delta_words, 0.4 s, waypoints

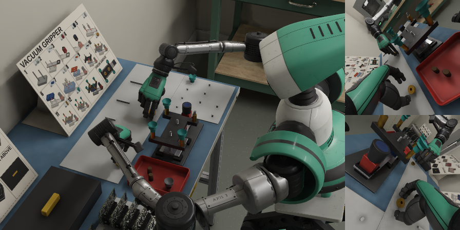R -66 1152 1321, -16 99 6, -37 0 -93, 39, tips 15 20 124, 24 74 126, 6 74 125, -10 40 67, -22 40 60. L -162 1114 1074, -15 99 7, -37 1 -93, 40, tips 15 -20 125, 24 -74 126, 6 -74 125, -10 -40 66, -21 -39 60. Base. Camera 1169, 0 66 75, 100 0 0

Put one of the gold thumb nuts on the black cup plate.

R right 0 close 8t500506500i499494500m500494500r500500500l501499500 L right 0 tipaway 0t500500500i500500500m500500500r500500499l500500500 B500500500
